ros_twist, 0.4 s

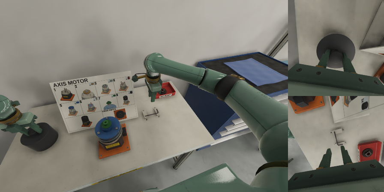R 510 -196 179, 0 0 -100, 100 -3 0, 30. L 540 422 99, 0 -1 -100, -3 -100 1, 39. Base. Camera 120 -25 628, 66 -21 -72, -31 -95 0

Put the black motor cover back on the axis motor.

right_twist: {linear: {x: 0.000, y: 0.000, z: 0.000}, angular: {x: 0.00, y: 0.00, z: 0.00}}
right_gripper: {position: 0.030}
left_twist: {linear: {x: 0.001, y: 0.001, z: 0.119}, angular: {x: 0.00, y: 0.00, z: 0.00}}
left_gripper: {position: 0.029}
cmd_vel: {linear: {x: 0.000, y: 0.000}, angular: {z: 0.000}}
